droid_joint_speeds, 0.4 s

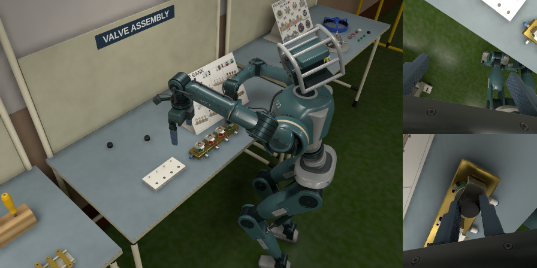R joints 79 27 -78 115 84 -100 155, 370 -59 889, -1 0 -100, -93 -36 1, 27. L joints -9 136 19 79 134 -102 6, 394 427 1189, 0 0 -100, 0 -100 0, 110. Torso joints 322. Base. Camera -59 1302 2039, 30 -69 -66, -92 -40 0

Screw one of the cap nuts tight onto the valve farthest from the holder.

[0.06, 0.00, -0.07, 0.00, 0.03, 0.04, -1.51, 0.66, 0.00, 0.00, 0.00, 0.01, 0.00, 0.00, 0.00, 0.00, 0.002, 0.000, 0.000, 0.000]
